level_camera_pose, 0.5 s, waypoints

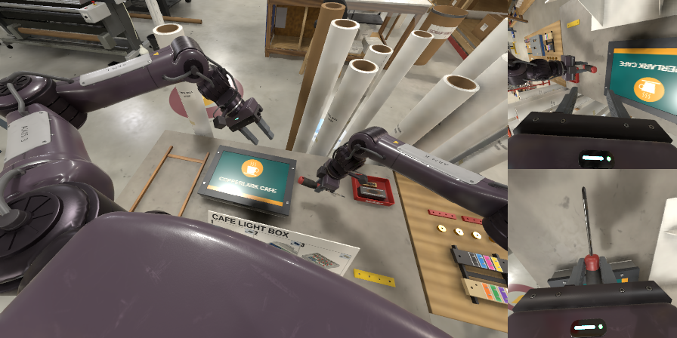R 264 621 312, -13 99 4, -33 0 -94, 27. L 27 404 375, 63 75 -21, -71 66 23, 55. Base. Head 23 57. Camera 1626, 0 84 54, 100 0 0
R566655328487599504467500406027 L507601344563575479429566523055 B500500500 E500500

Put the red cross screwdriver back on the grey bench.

R572675327499600500466500406000
